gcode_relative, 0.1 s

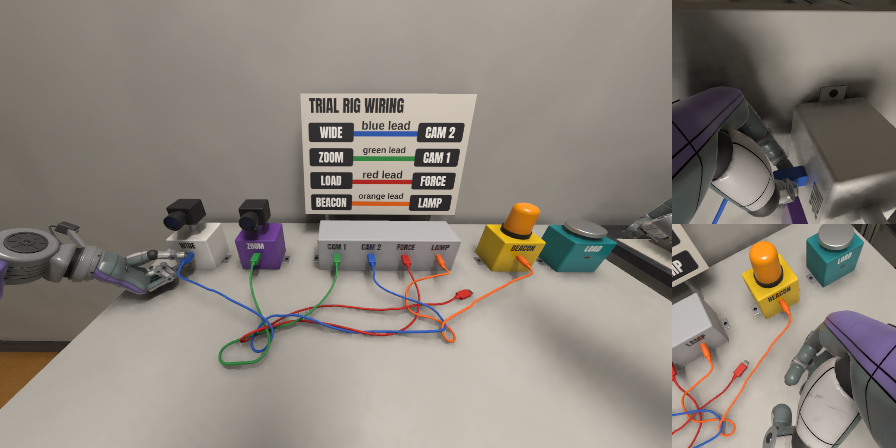R 419 -343 244, 5 66 -75, 61 -61 -50, 10, tips 17 29 106, 18 65 108, 6 43 74, -10 40 66. L 599 359 52, 59 -81 -4, 2 -4 100, 0, tips 13 -37 123, 16 -58 126, 7 -45 63, -10 -43 56. Base. Camera 201 1 393, 85 1 -52, 1 -100 0

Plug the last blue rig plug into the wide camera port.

T1 G91 G1 X0.0 Y0.0 Z0.0 A0.0 B0.0 C0.0 S10.2
